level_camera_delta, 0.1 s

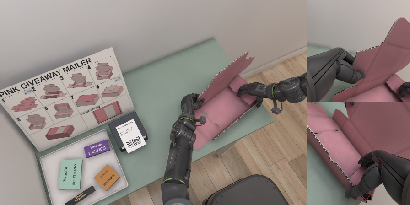R 394 910 423, 1 100 -1, -81 1 59, 72, tips 12 -3 104, 17 81 105, 4 82 106, -10 89 102, -23 82 89. L 183 846 401, 75 45 49, 51 9 -85, 0, tips 13 -32 104, 17 -43 105, 4 -42 105, -10 -38 101, -24 -40 92. Base. Camera 1738, 0 91 41, 100 0 0

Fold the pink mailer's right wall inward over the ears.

R501502504500500500499t501501500i500500500m500501500r499501500l500500500 L500502500500500500500t499474487i499517491m500504498r501504498l500500500 B500500500
